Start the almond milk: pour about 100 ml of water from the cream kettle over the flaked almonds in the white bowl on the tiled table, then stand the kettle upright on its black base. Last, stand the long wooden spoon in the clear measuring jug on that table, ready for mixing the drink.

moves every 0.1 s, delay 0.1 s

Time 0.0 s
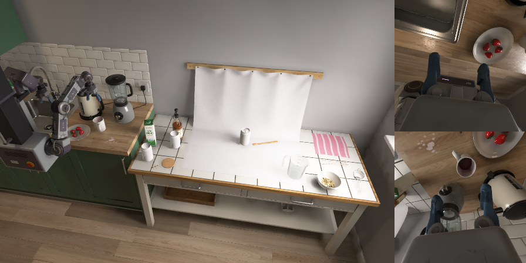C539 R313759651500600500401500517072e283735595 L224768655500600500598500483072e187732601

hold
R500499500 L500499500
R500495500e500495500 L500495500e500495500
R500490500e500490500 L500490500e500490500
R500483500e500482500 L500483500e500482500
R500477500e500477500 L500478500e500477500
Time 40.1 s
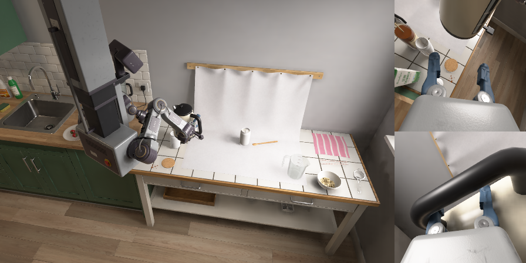C539 R498755588543505590482598504069e445700545 L433762587574567509512500401072e351682595

B506492498
B506493498
B506493498
B505493498
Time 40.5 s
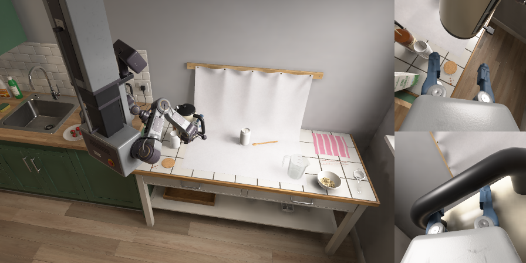C539 R503755588544505590482598504069e449700545 L437762587574567509512500401072e356682595

B504494498
B503495498
B503497499
hold
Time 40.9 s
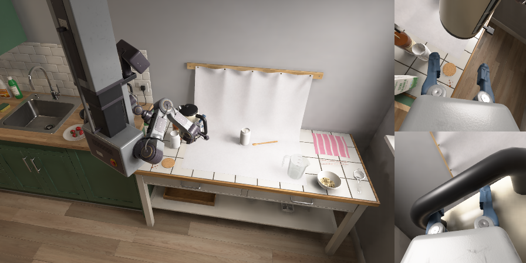C539 R507755587544505589482598504069e453700544 L441762586574567508511500401072e360682595

hold
B500499500
hold
hold
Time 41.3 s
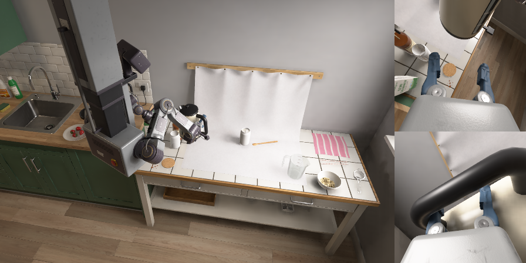C539 R507755587544505589482598504069e453700544 L441762586574567508511500401072e360682595

B501499500
B502498499
B502498499
B502498499
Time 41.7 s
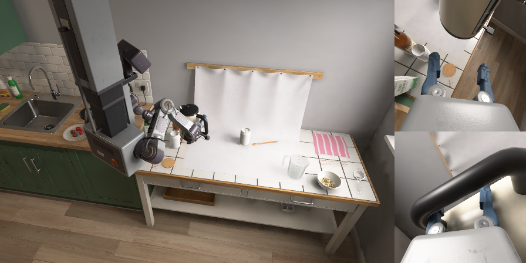C539 R508755587545505589482598504069e454700544 L442762586574567508511500401072e361682596

B502497500
B502496499
B502496499
B503496499
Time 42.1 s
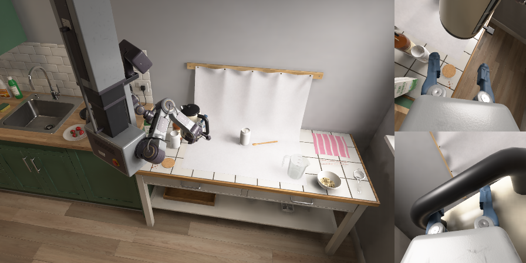C539 R510755587545505589482598504069e455700544 L444762586574567508511500401072e363682596

B503496499
B504496499
B504495499
B504495499
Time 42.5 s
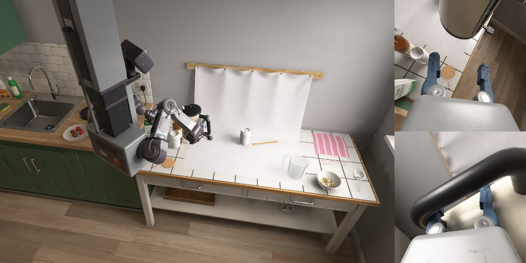C539 R512755586545505589482598504069e458700544 L446762586574567508511500401072e365682596

B504494498
B504494498
B505494498
B505494498
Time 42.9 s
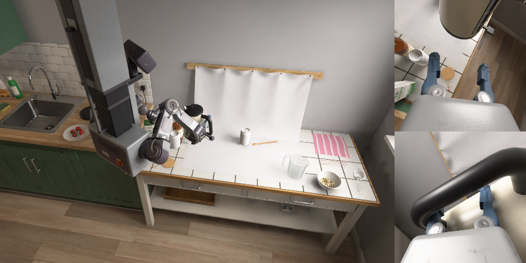C539 R515755586545505589482598504069e461700544 L449762586574567508510500401072e368682596

B505493498
B505492498
B506492498
B506492498
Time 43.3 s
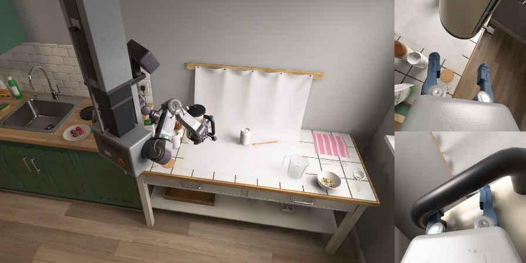C539 R520755585546505589482598504069e465700543 L454762585574567507509500400072e373682596

B506492498
B506492498
B507491498
B507491497
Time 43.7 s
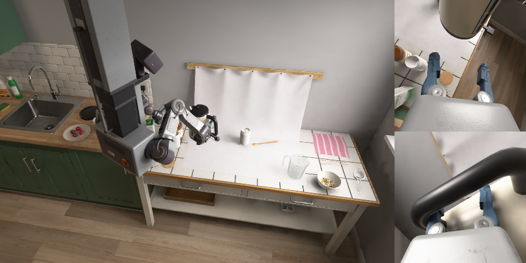C539 R524755584546505588482598504069e469700543 L458762585574567507509500400072e377682596

B507491497
B507490497
B507490498
B508490498
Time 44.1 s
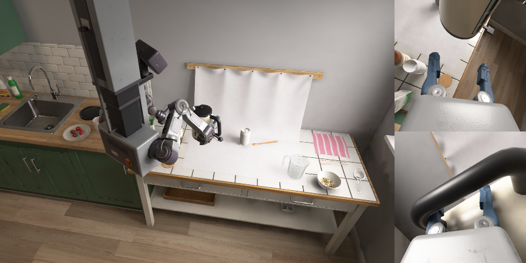C539 R530755583547505588482598505069e475700542 L464762585574567506508500400072e384682596

B508490497
B508489497
B508488497
B508488497
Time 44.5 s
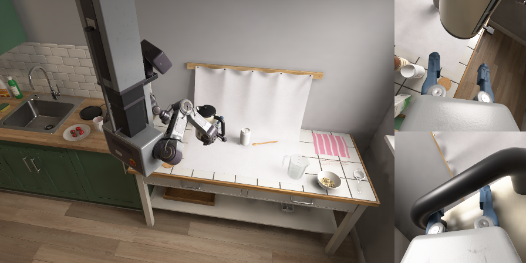C539 R535755583548505588482598505069e479700542 L469762584574567506507500400072e388682597

B509489497
B509489497
B509488497
B509487496
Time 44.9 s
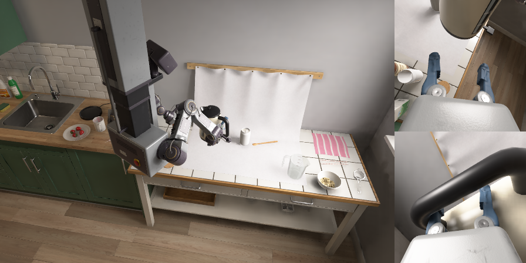C539 R542755581549505587482598505069e487700541 L477762584574567505506500400072e397682597

B509487496
B509487497
B509487497
B510487497
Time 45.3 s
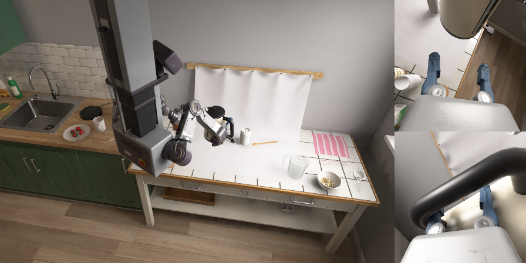C539 R550755580549505587482598505069e494700540 L484762583574567504506500400072e404682597

B510487496
B510487496
B510487496
B510486496
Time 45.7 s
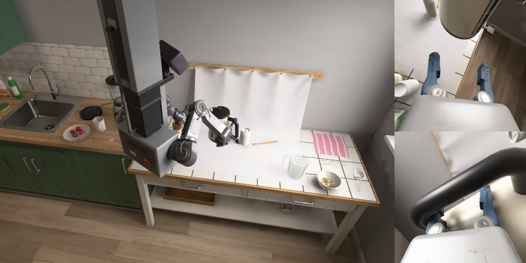C539 R556755578550505586482598505069e499700539 L490762582574567504505500400072e410682597

B510486496
B511486497
B511486497
B511485496
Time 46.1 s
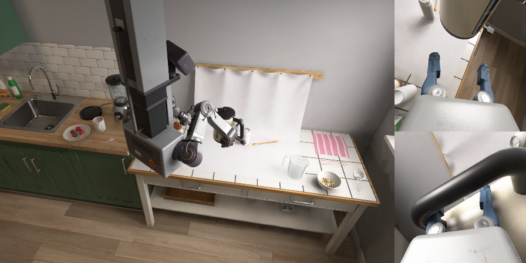C539 R564755577551505586482598505069e507700538 L498762581574567503503500400072e418682597

B510485496
B510485496
B511486496
B511486496
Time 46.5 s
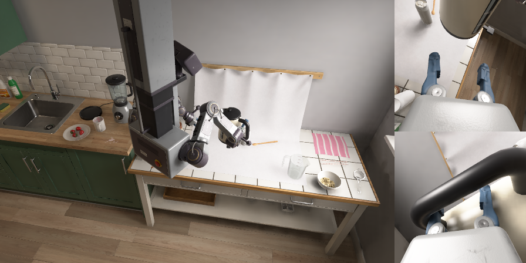C539 R573755574552505585482598506069e517700537 L508762580574567502502500400072e429682596

B511485496
B511485496
B511485496
B511485496
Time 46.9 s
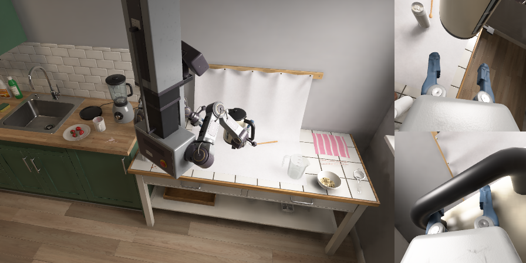C539 R581755573553505585482598506069e523700536 L515762579574567501501500400072e435682596

B511485496
B512485496
B512485496
B511484496
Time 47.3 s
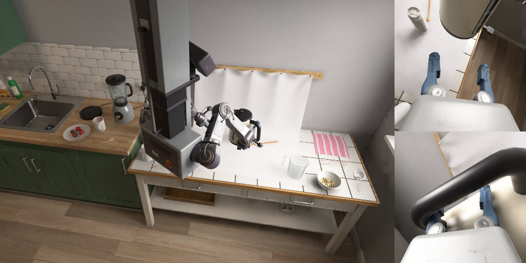C539 R590755571554505584482598506069e533700534 L525762577574567500500500400072e446682596

B511484496
B511485496
B511485496
B511485496
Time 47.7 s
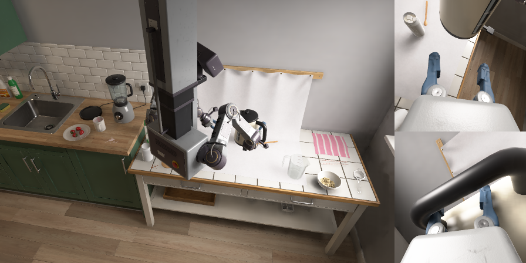C539 R598755568555505583482598506069e539700533 L532762576574567499499500400072e453682595

B511485496
B512485496
B512485496
B511485496
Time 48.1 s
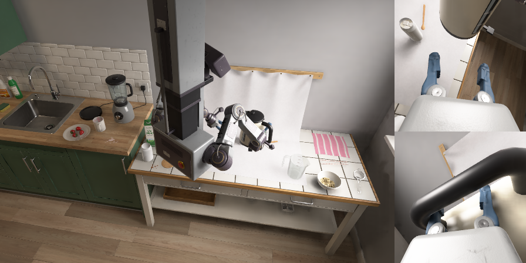C539 R607755566556505583482598506069e549700531 L542762574574567498498500400072e464682594

B511485496
B511485496
B511485496
B511485496
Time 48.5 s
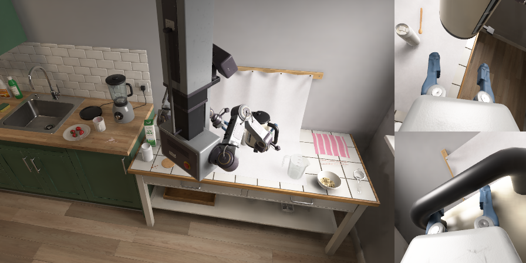C539 R616755564557505582482598507069e557700529 L550762573574567498496500400072e472682593

B511485496
B511485496
B511485496
B510486496
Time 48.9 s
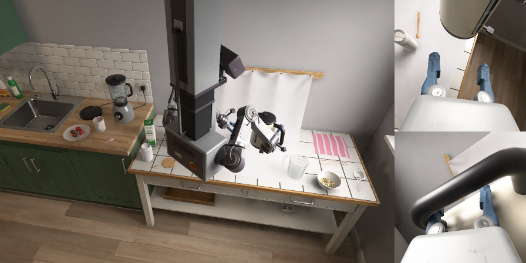C539 R623755561558505581483598507069e563700528 L558762571574567497495500400072e479682593

B510486496
B510486496
B511486496
B511486496
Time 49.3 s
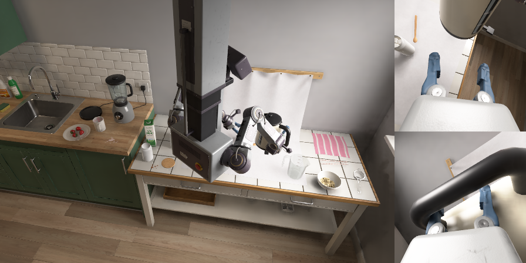C539 R632755558559505581483598507069e572700525 L567762569574567496494500400072e489682592

B510486496
B510486496
B510487497
B510487497
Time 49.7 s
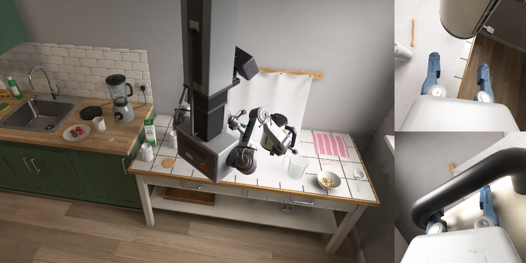C539 R639755556560505580483598507069e579700524 L574762567574567495493500400072e497682591

B509487497
B509487496
B509487496
B509488497
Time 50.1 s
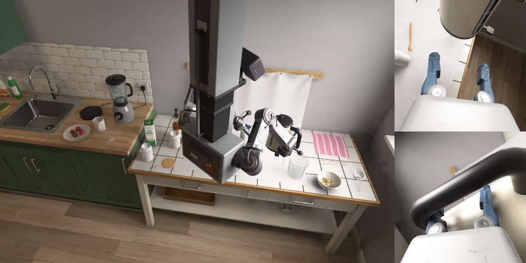C539 R646755553561505579483598507069e586700522 L581762565574567494492500400072e504682590

B509488497
B509488497
B509488497
B509488497
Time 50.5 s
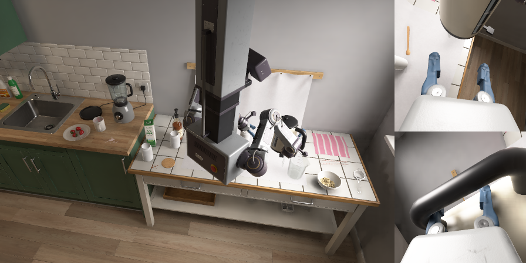C539 R653755551561505579483598508069e592700520 L588762564574567494491500400072e511682589

B508489497
B508489497
B508490497
B508490497
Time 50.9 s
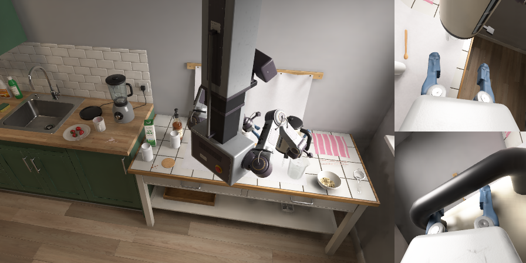C539 R659755549562505578483598508069e598700518 L594762562574567493490500400072e518682588

B508490497
B507490497
B507490498
B507490498
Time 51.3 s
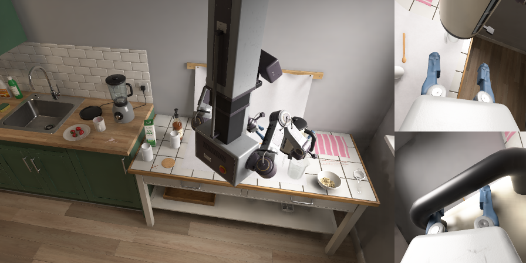C539 R665755547563505578483598508069e603700517 L600762560574567492489500401072e523682587

B507491498
B506492497
B506492497
B506492498
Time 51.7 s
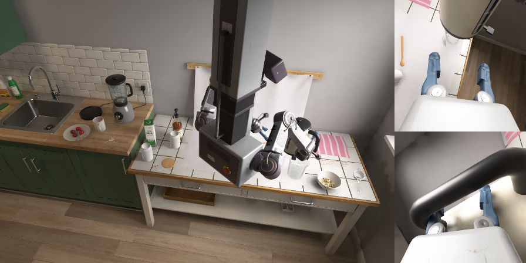C539 R669755545563505577483598508069e607700516 L604762559574567492489500401072e527682586

B506492498
B506492498
B505493498
B505493498
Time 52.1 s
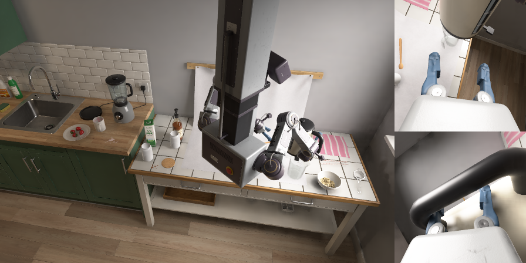C539 R674755543564505577483598508069e612700514 L609762558574567491488500401072e533682585

B505494498
B505494499
B504494499
B504494499
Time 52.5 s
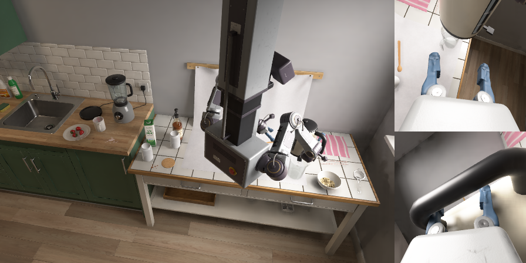C539 R677755542564505577483598508069e615700513 L613762557574567491488500401072e536682585

B504495498
B503495498
B503496499
B503496499
